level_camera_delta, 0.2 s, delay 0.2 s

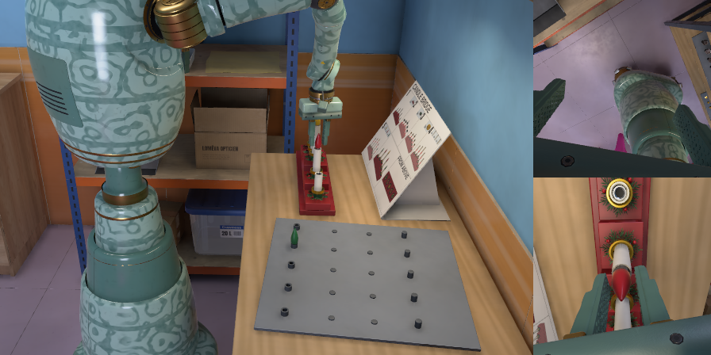R 155 672 1503, -1 100 0, -98 -1 -19, 27. L -298 579 1891, 0 100 0, 73 0 -69, 110. Base. Camera 849, 1 47 88, 100 -1 0

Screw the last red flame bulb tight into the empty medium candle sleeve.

R500500500500395499500 L500500500 B500500500
